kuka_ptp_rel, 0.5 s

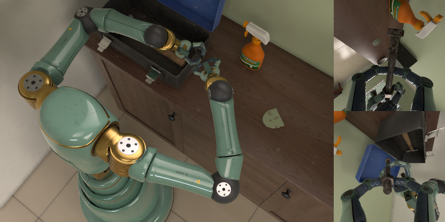R joints 75 77 -52 121 105 -50 -113, 412 -169 271, 53 67 -53, -84 51 -19, 14, tips 0 -15 84, 0 10 84. L joints 93 15 -76 100 -114 53 68, 434 -154 247, 38 -72 -58, 78 -9 62, 3, tips 0 9 84, 0 -5 84. Torso joints 333. Camera -65 -473 1337, 25 26 -93, 60 -80 -6

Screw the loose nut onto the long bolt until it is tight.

R: PTP_REL {A1 1.03, A2 0.11, A3 -1.13, A4 -0.30, A5 0.61, A6 0.12, A7 57.69}
R: GRIP(0.0)
R: SET_thumb({thumb_x 0.0, thumb_y 5.1, thumb_z -2.8})
R: SET_index({index_x 0.0, index_y -6.2, index_z -3.2})
L: GRIP(0.0)
